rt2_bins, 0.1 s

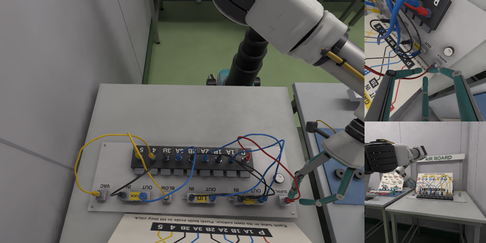R 724 -83 97, 49 -39 -78, 5 91 -42, 20, tips 0 -16 200, 14 8 200, -14 8 199. Base. Camera 762 -381 654, -43 0 -90, 3 100 -1

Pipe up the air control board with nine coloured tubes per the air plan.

0 124 131 131 128 128 128 226 128 128 128 128 128 128 128 128 128 128 128 128
